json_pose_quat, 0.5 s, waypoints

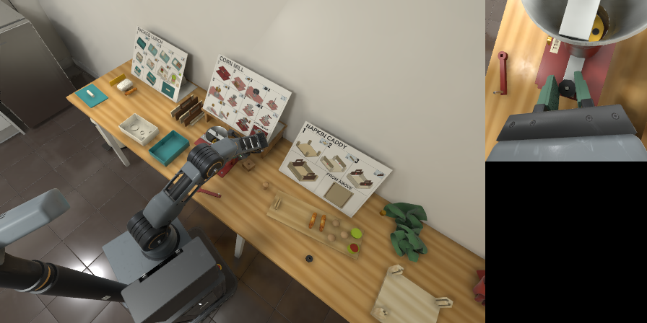R 227 -485 101, 53 43 -73, 63 -77 0, 29. Base. Camera -311 -67 1121, 39 -36 -85, -61 -79 5
{"arm": {"position": [0.227, -0.485, 0.101], "rotation": [0.124, -0.877, -0.312, -0.345], "gripper": 0.029}, "base": [0.000, 0.000, 0.000]}

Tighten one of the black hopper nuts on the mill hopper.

{"arm": {"position": [0.227, -0.486, 0.100], "rotation": [0.042, -0.924, -0.107, -0.365], "gripper": 0.000}}
